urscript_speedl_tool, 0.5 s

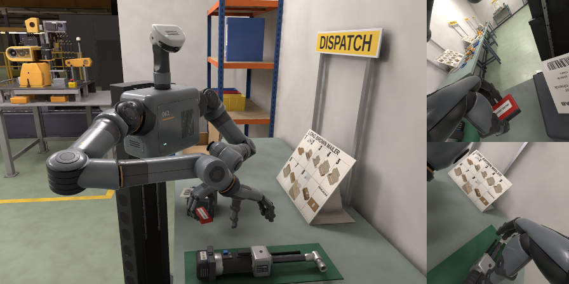R 115 505 797, 13 99 1, 93 -13 36, 88, tips 16 -5 124, 28 99 125, 6 99 125, -17 99 121. L -38 594 978, -1 100 0, 92 1 39, 40, tips 17 -16 124, 26 -72 125, 6 -72 125, -15 -72 121. Base. Camera 1522, 0 31 95, 100 -1 0

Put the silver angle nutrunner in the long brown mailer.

speedl(in_tool([-0.020, -0.035, 0.002, 0.08, 0.10, -1.17]), a=5) # right
rq_move(22) # right
set_thumb([0.000, 0.000, 0.000]) # right
set_index([0.000, 0.000, 0.000]) # right
set_middle([0.000, 0.000, 0.000]) # right
set_ring([0.000, 0.000, 0.000]) # right
speedl(in_tool([0.000, 0.000, 0.000, 0.00, 0.00, 0.00]), a=5) # left
rq_move(187) # left
set_thumb([0.000, 0.000, 0.000]) # left
set_index([0.000, 0.000, 0.000]) # left
set_middle([0.000, 0.000, 0.000]) # left
set_ring([0.000, 0.000, 0.000]) # left
set_base([0.000, 0.000, 0.000])
